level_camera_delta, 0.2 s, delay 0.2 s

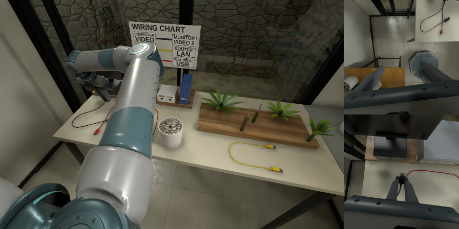R -353 535 693, 10 95 31, 95 0 -30, 19. L -690 310 422, 0 100 0, 100 0 -9, 128. Base. Camera 1397, 0 69 73, 100 0 0

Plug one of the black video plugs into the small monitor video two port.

R491502539501489500481 L500500500 B500500500
